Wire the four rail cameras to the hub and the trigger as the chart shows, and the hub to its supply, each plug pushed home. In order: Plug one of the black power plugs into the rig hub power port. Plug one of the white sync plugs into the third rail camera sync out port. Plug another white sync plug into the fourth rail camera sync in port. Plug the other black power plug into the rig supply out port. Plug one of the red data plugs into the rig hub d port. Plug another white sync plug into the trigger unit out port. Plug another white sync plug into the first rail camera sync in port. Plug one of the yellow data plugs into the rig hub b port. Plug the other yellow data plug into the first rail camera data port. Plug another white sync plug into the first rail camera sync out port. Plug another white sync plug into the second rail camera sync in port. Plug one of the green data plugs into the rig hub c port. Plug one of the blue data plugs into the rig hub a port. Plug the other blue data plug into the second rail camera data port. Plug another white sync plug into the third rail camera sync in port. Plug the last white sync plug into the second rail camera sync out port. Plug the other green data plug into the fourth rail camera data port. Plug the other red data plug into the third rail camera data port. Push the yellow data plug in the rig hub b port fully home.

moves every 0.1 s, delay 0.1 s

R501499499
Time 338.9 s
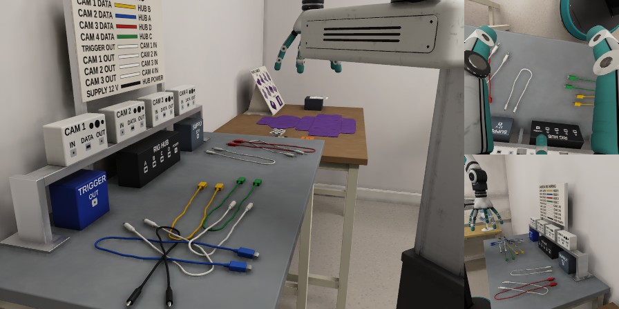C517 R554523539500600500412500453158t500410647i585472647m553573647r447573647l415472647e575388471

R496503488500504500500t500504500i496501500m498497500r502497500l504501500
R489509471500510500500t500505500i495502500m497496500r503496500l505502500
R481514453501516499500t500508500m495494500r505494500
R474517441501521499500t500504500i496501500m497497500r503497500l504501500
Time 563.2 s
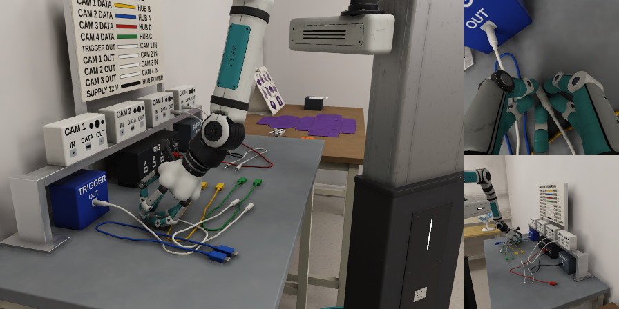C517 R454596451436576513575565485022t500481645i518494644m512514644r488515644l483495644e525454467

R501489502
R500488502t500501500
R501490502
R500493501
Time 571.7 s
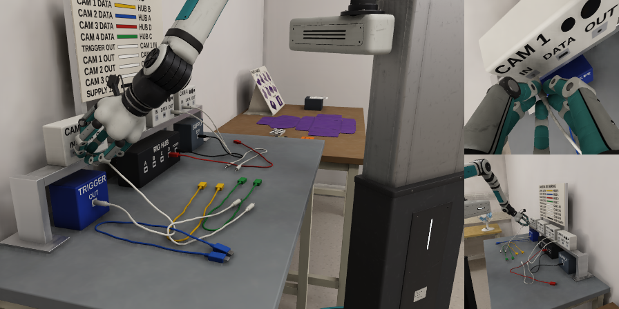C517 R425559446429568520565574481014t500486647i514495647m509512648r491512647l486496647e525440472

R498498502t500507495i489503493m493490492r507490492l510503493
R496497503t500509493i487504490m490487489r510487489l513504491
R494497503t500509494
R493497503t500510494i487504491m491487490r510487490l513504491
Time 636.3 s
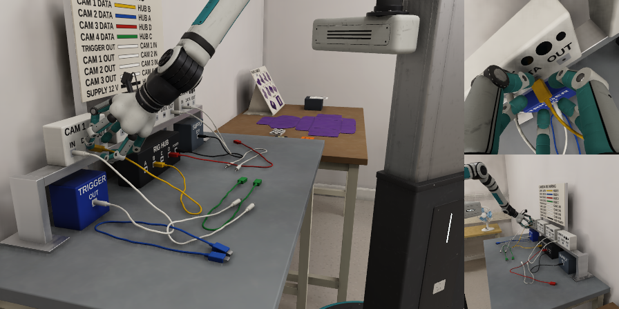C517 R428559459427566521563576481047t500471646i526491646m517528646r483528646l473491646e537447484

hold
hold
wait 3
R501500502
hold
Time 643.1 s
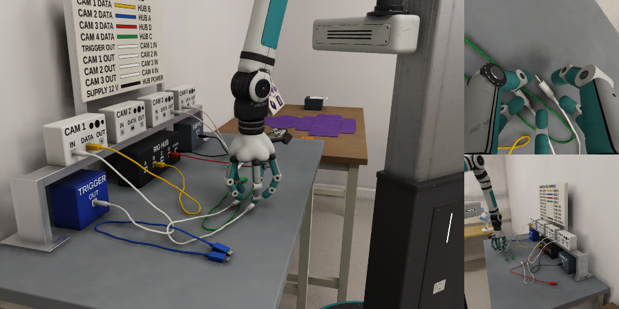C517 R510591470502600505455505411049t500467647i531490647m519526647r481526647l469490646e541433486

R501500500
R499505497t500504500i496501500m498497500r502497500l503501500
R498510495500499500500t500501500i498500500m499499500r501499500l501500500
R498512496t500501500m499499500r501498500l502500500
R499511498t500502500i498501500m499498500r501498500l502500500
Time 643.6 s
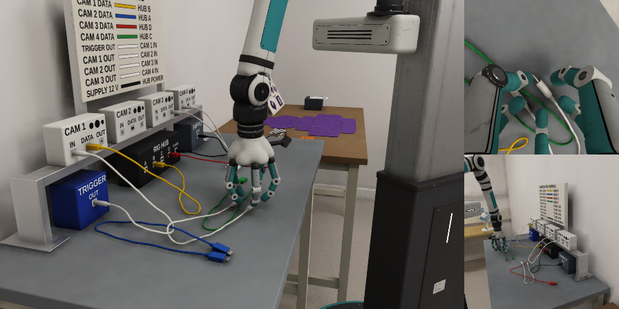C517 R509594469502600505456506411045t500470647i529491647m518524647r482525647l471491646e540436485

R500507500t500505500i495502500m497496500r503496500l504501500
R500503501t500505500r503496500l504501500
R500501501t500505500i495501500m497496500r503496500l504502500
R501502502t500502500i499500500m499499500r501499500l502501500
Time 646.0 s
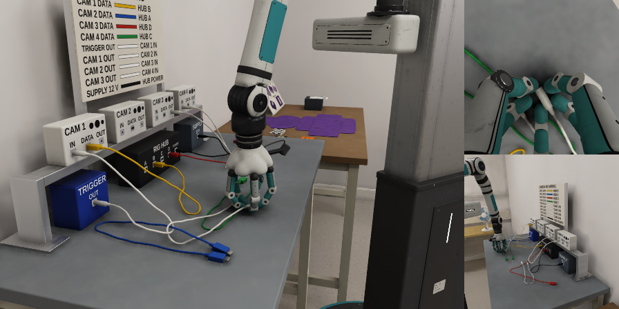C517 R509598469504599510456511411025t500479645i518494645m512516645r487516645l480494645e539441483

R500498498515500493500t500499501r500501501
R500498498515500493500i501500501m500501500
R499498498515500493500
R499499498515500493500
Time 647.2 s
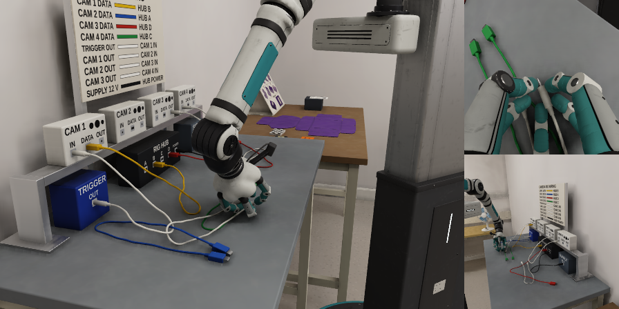C517 R508596467528576559466565432026t500479646i519494646m512517646r488516646l479493646e543471472

hold
Rr501500500
Rt500502499i498500499m498498499r502498499l502500499
R501499500t500505498i494502497m495494496r505495497l507502497
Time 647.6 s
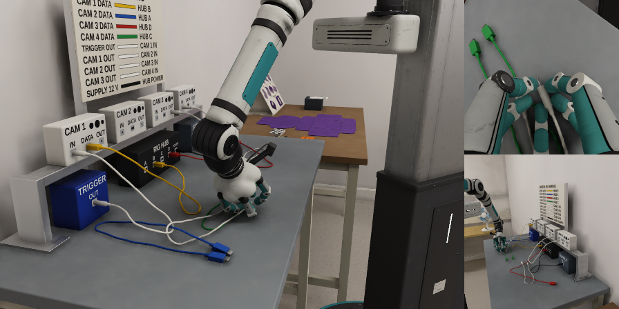C517 R508596467528576559466565432025t500479646i519494646m512517646r488516646l480494646e543471472

R500499499t500504498m496495497r504496498l506502498
R500497499t500504499i495502498m495495497r505495497l506502498
R500495499t500502499i497501498m495496497
R500492500t500502499
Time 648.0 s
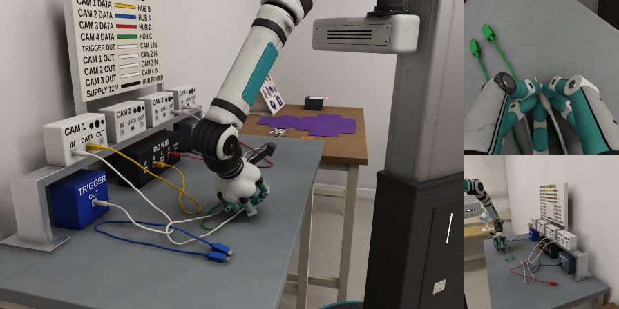C517 R508596466528576559466565432017t500484644i513496643m511512644r489512644l486496643e543471472

R500490501l501500499
R500489501i499500500
R501489501
R502493501
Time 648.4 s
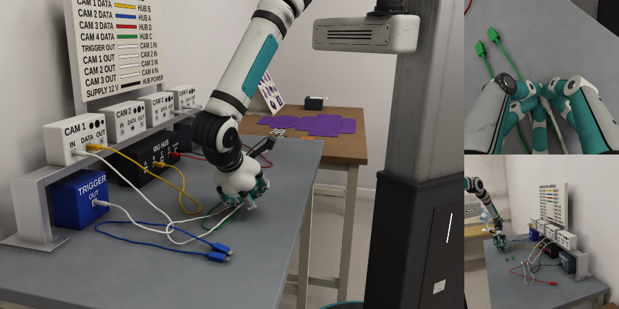C517 R508592466528576559466565432015t500485643i512496642m511511644r489511644l488496642e543468472

hold
hold
hold
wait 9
R500496502500499500500
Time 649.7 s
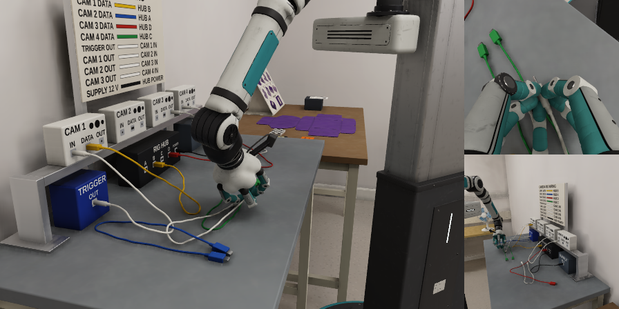C517 R508591466528576559466565432015t500485643i511496642m511511644r489511644l488496642e543466472

R496483501500493500500
R492468500500486500500i499501500m495497498r505498498l501501500
R486456498500477500500i499501499r505497497
R479452497501470500500l501501499
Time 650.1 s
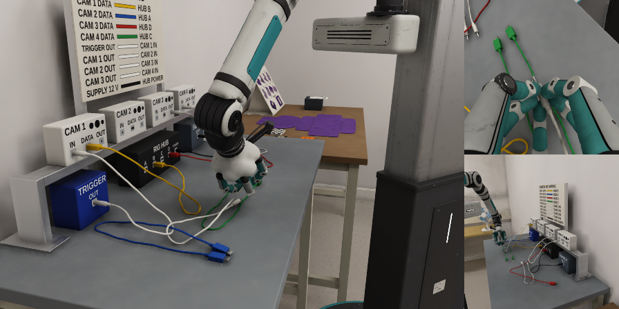C517 R505582466519576562476565428015t500485643i511496642m511511644r489511644l488496642e544459471

R472457495501466500500i499501499m495497497
R467464493501464500500
R465468493502462500500t500501500
R464470495502462501500
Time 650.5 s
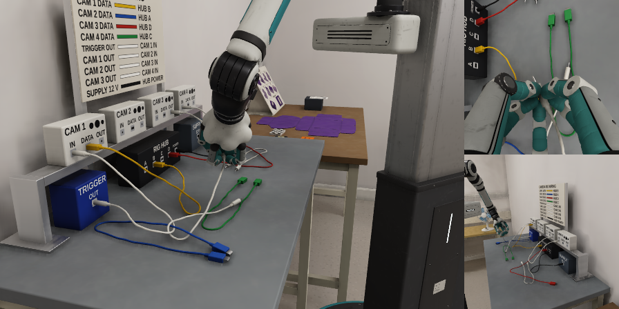C517 R491565463486575565515566426014t500485643i511496642m511510644r489510644l488496642e549442470

R462475497501462501500
R458481500501463501500
R452489504501463501500
R447497508500464501500
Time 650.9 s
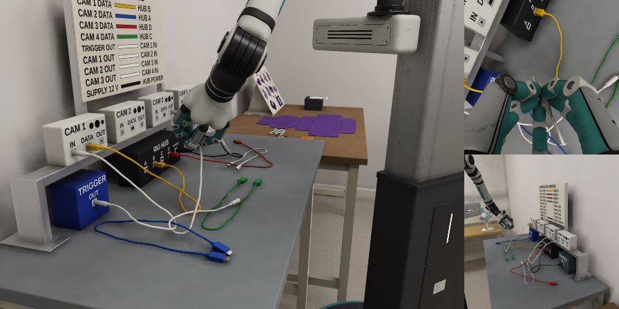C517 R473555461453574549551568447014t500486644i511496642m511510644r489510644l488496642e551431473

R446506512500469502500
R447511514500475502500
R450510515500483501500
R455506515500489501500
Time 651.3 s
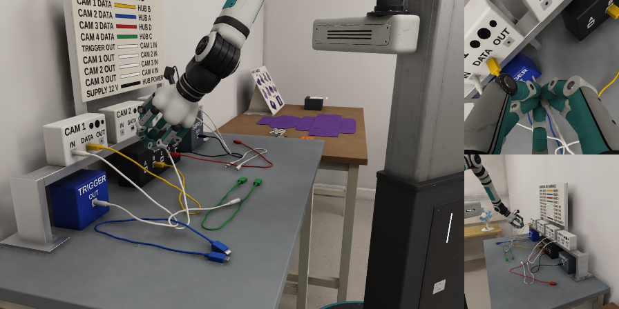C517 R450558465437573526567569473014t500486644i511496642m511510644r489510644l488496642e544431482

R467502512499494501500
R479500509499497501500
R488500506
R493500504
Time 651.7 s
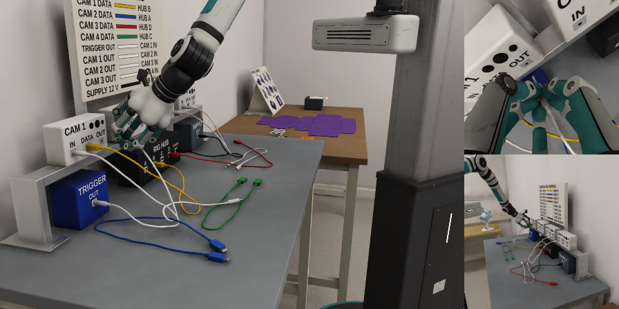C517 R437559469434572521569569478014t500486644i511496642m511510644r489510644l488496642e538436488

R497500503
hold
hold
hold
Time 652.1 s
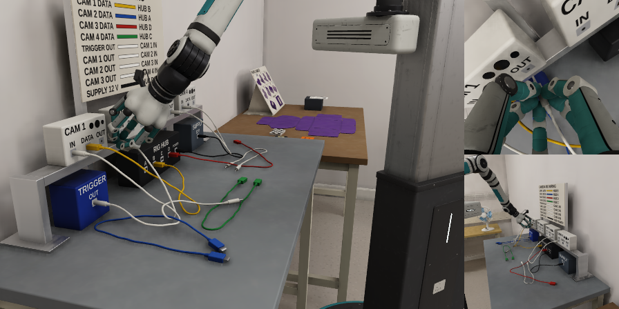C517 R435559470434572521569569478014t500486644i511496642m511510644r489510644l488496642e537437489

hold
R500498500t500504497i494502496m492494494r508494494l506502497
R499497501t500507496i490504494m489490492r511490492l509503495
Rt500507496m489490492l509503495
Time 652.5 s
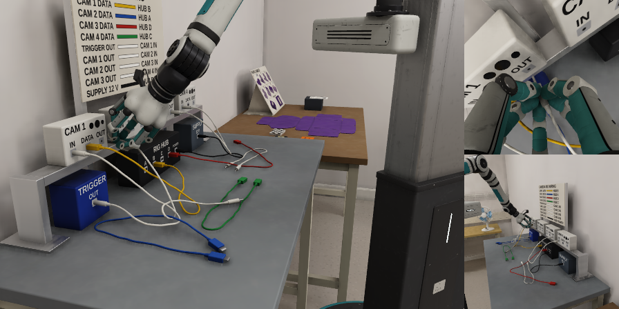C517 R435559469434572521569569478012t500487643i510496641m511510643r489509643l490496641e537437489

R500498501r511491492
Rl507503495
hold
R501499501
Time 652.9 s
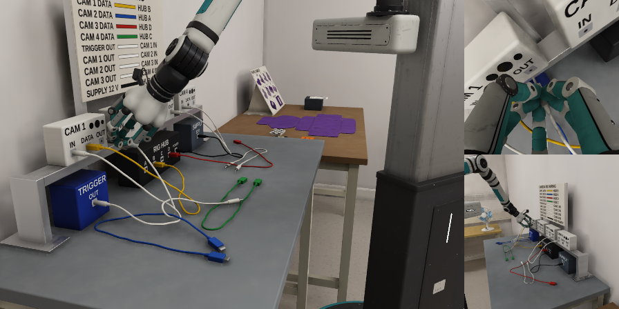C517 R434558469434572521569569478011t500488642i509497641m510509643r489509643l491497641e537437489

hold
hold
R499500502500499500500
R497501502500498499500
R497502502
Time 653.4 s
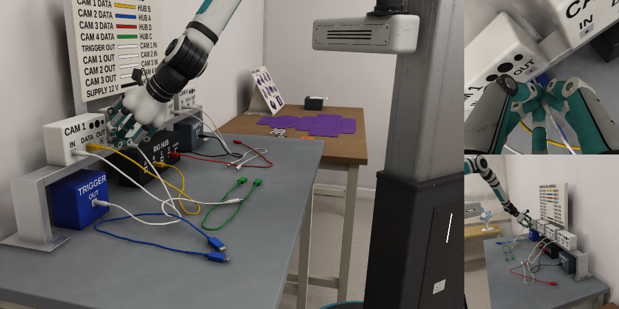C517 R434559470434572520569569479011t500488642i509497641m510509643r489509643l491497640e537438489

R498501502499499499500r512492492
R498500502
R498498502
hold
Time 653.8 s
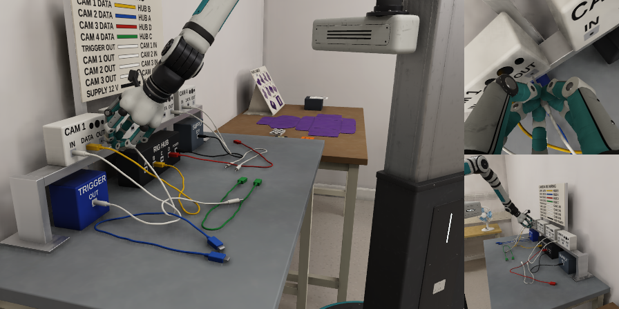C517 R432559470435573519570568479011t500488642i509497641m510509643r489509643l491497640e536439490

Rm489492492
hold
hold
R501499502
R501500502
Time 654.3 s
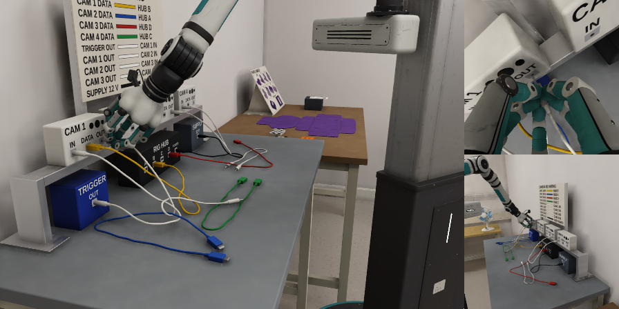C517 R432559470435573519570568479011t500488642i509497641m510509643r489509643l491497640e536439490

R500499502
hold
R499499502
R498499502
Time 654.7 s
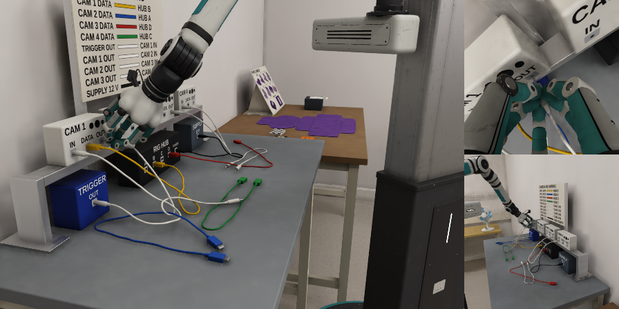C517 R432559470435573519570568479011t500488642i509497641m510509643r489509643l491497640e536439490

hold
hold
Rm490491492r511491492
hold
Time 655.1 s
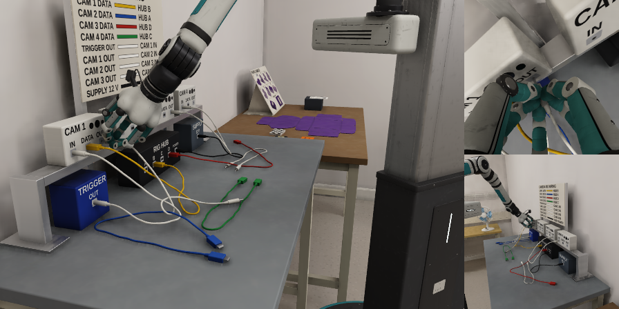C517 R431559471435573519570568479011t500488642i508497641m510509643r489509643l491497640e536439491

Rt500504497i493503495m490492492r510492492l506502496
R500499502500500501500t500503498i494502496m491493493r510493493l505502497
R498499502i495502497m491494494r509494494l504502497
R498500502501500501500t500503499m492494495l503502498
R498500502501500502500t500502499i496502498r508495495
